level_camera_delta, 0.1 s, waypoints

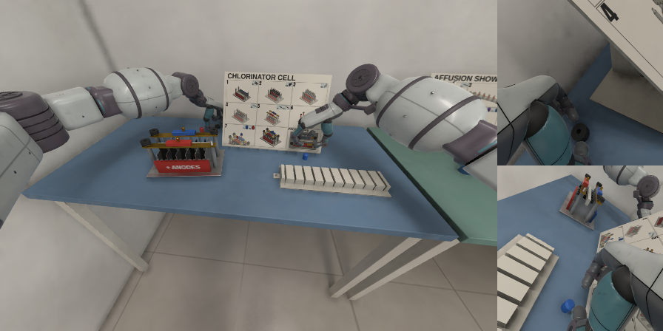R 227 357 530, 0 100 0, -99 0 17, 19, tips 25 31 133, 25 86 135, 9 54 93. L -163 402 779, 0 100 0, -61 0 -80, 23, tips 24 -28 134, 25 -88 135, 9 -54 93. Camera 413, 0 65 76, 100 0 0

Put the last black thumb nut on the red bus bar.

R500499500500501500501t500500500i500500500m500500500 L500504500500500500502t501502500i500500500m500500500
